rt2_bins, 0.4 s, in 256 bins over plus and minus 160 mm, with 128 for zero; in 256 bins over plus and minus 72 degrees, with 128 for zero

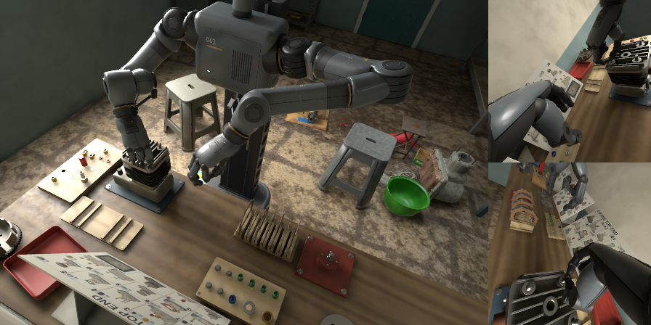R 506 -75 189, 0 0 -100, 64 77 0, 3, tips 17 33 108, 25 59 109, 6 45 64, -14 42 56. L 504 144 244, 0 0 -100, -83 56 0, 47, tips 17 -15 124, 26 -78 125, 6 -78 125, -13 -40 66. Base. Camera 946 400 832, -65 -24 -72, -43 90 9

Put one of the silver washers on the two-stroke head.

0 127 130 128 128 128 128 254 129 125 129 129 131 129 128 128 129 128 128 129 128 128 128 128 128 128 129 128 128 128 128 128 128 128 128 128 128 128 128 128 128 128
